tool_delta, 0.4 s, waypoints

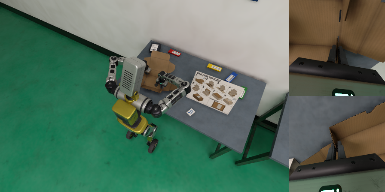R 52 1390 865, -1 100 -5, -84 2 54, 7. L -102 1393 1059, 7 98 16, -85 -2 53, 9. Base. Camera 1459, -8 87 49, 100 9 0

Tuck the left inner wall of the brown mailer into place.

R480503512498503500501 L521496511503490501499 B500500500
